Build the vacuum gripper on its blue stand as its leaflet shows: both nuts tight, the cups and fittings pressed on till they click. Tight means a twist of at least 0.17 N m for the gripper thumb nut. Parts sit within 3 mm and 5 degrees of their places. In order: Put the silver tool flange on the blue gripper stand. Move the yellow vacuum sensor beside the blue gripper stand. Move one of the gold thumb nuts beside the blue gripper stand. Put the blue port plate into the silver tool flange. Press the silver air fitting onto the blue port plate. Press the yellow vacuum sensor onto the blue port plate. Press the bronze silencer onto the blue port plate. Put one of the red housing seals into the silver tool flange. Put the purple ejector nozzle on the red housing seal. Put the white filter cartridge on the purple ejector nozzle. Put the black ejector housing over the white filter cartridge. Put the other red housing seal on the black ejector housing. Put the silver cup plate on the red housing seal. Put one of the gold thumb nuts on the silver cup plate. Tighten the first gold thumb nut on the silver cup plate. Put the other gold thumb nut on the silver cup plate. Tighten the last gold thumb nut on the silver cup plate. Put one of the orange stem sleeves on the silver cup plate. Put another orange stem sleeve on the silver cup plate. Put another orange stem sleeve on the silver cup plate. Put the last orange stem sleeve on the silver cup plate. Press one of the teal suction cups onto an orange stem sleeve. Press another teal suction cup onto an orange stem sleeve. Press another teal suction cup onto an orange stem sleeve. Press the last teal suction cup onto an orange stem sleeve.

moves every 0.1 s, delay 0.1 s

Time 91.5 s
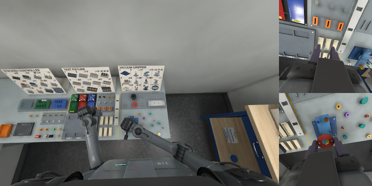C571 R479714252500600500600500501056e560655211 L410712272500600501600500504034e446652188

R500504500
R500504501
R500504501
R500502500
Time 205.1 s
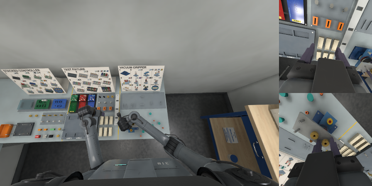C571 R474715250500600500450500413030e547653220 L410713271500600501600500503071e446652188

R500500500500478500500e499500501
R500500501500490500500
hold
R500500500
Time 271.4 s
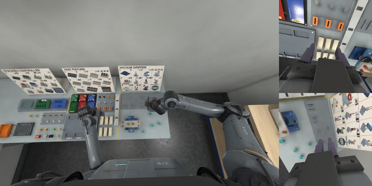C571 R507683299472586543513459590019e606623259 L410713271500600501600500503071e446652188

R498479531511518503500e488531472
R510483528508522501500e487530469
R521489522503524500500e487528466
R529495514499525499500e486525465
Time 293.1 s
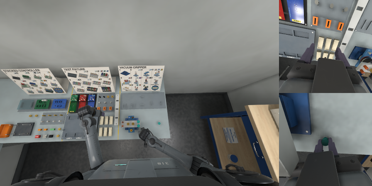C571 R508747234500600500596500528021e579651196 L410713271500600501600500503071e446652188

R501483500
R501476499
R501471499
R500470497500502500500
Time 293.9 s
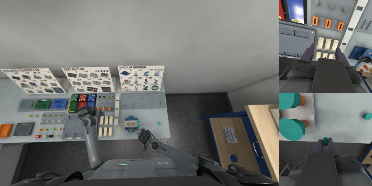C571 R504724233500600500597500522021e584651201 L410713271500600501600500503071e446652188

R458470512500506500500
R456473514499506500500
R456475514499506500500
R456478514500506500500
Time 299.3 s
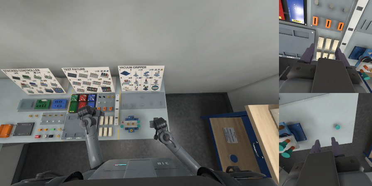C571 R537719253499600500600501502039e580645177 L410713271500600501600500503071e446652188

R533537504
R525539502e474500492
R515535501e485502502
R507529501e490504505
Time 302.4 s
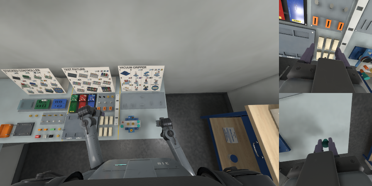C571 R544729254500600501600500502021e572645172 L410713271500600501600500503071e446652188

R469459502
R462464501
R458469500
R454474500
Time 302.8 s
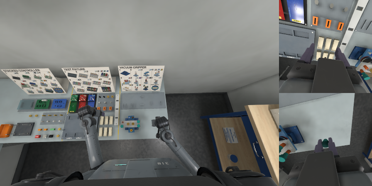C571 R529712255500600501600500502021e586647187 L410713271500600501600500503071e446652188

R452477500
R451481501
R450486502
R449490502
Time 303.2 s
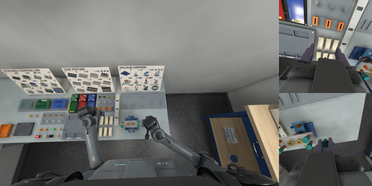C571 R509703255500600501600500502021e581652206 L410713271500600501600500503071e446652188

R448492501
R449494501
R450497501
R452500501
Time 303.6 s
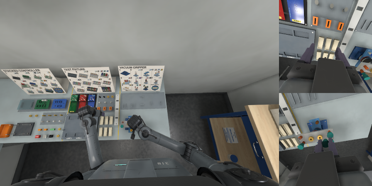C571 R483700255500600500600500502021e563654216 L410713271500600501600500503071e446652188

R455501501
R461503501
R468505500
R479509500
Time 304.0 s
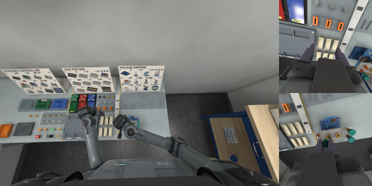C571 R466701256500600500600500502021e548653220 L410713271500600501600500503071e446652188

R488512500
R495512500
R499509500
R501505500
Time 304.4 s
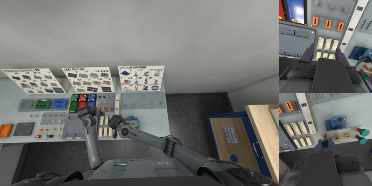C571 R462706256500600500600500502021e545653219 L410713271500600501600500503071e446652188

R501502500
hold
hold
R499502500
R499505501
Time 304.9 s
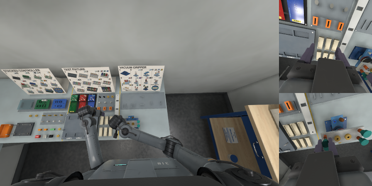C571 R463707256500600500600500502021e545653219 L410713271500600501600500503071e446652188

R499505501
R500504500
R500504499
R500504500
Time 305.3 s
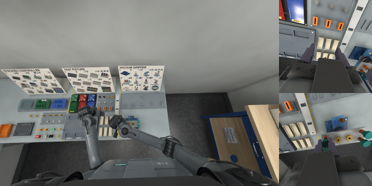C571 R462709256500600500600500502021e544653219 L410713271500600501600500503071e446652188

R500502500
hold
hold
hold
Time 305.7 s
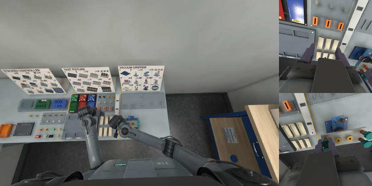C571 R462710256500600500600500502021e544653219 L410713271500600501600500503071e446652188

R500503500
R500505500
R499505500
R500504500
R500503500
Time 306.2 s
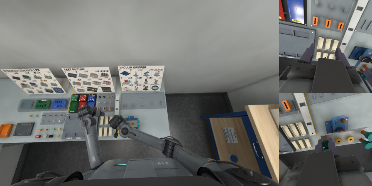C571 R462711256500600500600500502021e544652218 L410713272500600501600500503071e446652188

hold
hold
R500501500
R500500500500500500515
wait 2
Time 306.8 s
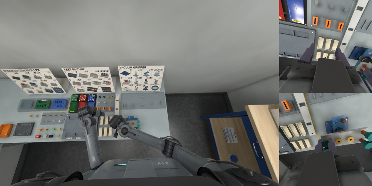C571 R462711256501600500600499502021e543652219 L410713271500600501600500503071e446652188

hold
R500500500500500501500
hold
R500499500 L500500500500500500523
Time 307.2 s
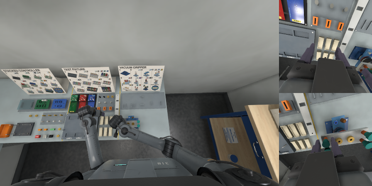C571 R462711256500600500600500502036e544653218 L410713271500600501600500503071e446652188

R500492500
R501484500
R504477500
R508472500500500500540
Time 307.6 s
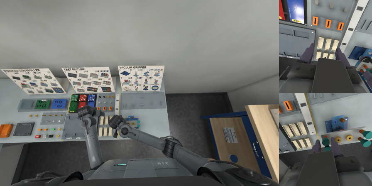C571 R463705256500600500600500502036e545653220 L410713271500600501600500503093e446652188

R521471502500500500540
R534472504500500499540
R543477504500500499540
R546483503500500500540
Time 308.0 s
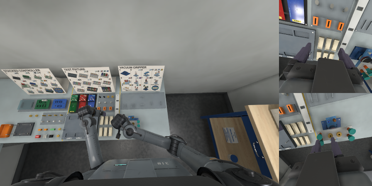C571 R474693257500600501600500502037e557654221 L410713271500600501600500503094e446652188

R548488502499500500540
R547490503499500499536
R543494503500500499500
R537498502
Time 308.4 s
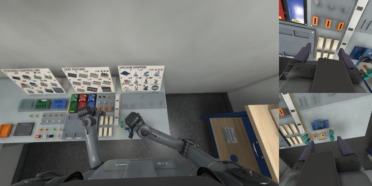C571 R496688258499600500600501502085e573654216 L410713272500600501600500503094e446652188

R527503501
R517506500
R508505500
hold
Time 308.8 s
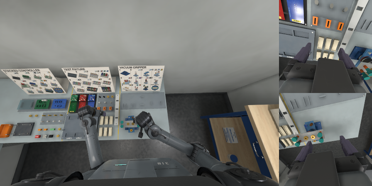C571 R505689258500600500600500502094e579653211 L410713271500600501600500503094e446652188

R500500501
hold
hold
hold
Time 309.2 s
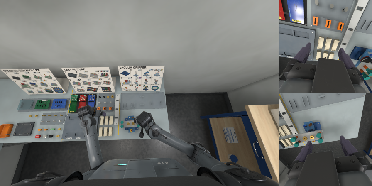C571 R505689259500600500600500502094e579653212 L410713271500600501600500503094e446652188

hold
hold
hold
hold
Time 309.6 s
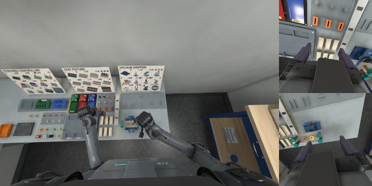C571 R505689259500600500600500502094e579653212 L410713271500600501600500503094e446652188

hold
hold
hold
hold
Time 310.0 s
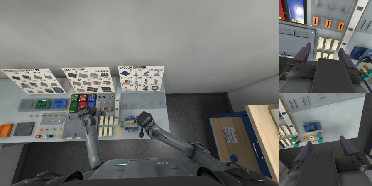C571 R505689259500600500600500502094e579653212 L410713271500600501600500503094e446652188

done
